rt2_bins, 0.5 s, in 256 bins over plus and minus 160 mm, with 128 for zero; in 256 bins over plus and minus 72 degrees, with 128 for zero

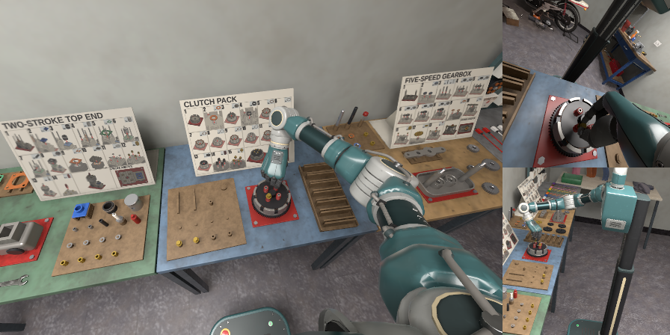R 504 -181 904, 0 -1 -100, -90 44 -1, 1, tips 15 36 124, 16 58 125, 6 45 63, -10 42 56, -22 42 51. Base. Head -11 53. Camera 127 -18 1528, 59 -11 -80, -19 -98 0

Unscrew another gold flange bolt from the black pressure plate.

0 127 128 128 129 127 51 242 128 117 131 126 140 131 128 128 128 128 128 128 128 128 128 128 128 128 128 128
